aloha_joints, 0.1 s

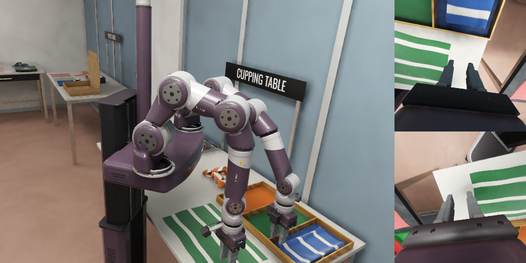R joints 0 25 69 85 -12 0 -33, 321 -188 151, 0 0 -100, -72 70 0, 32. L joints -27 58 37 51 -1 33 -107, 480 -20 149, 0 0 -100, 72 -69 0, 32. Torso joints 926. Base. Camera 385 -962 885, -22 91 -36, 96 26 6
[-0.464, 1.019, 0.654, 0.893, -0.011, 0.572, -1.864, 0.34, -0.004, 0.444, 1.205, 1.491, -0.216, 0.000, -0.581, 0.34, 0.926, 0.000, 0.000, 0.000]

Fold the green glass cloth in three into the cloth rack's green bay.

[-0.464, 1.011, 0.660, 0.893, -0.010, 0.574, -1.864, 0.34, -0.006, 0.438, 1.200, 1.500, -0.215, 0.001, -0.581, 0.34, 0.921, 0.000, 0.000, 0.000]
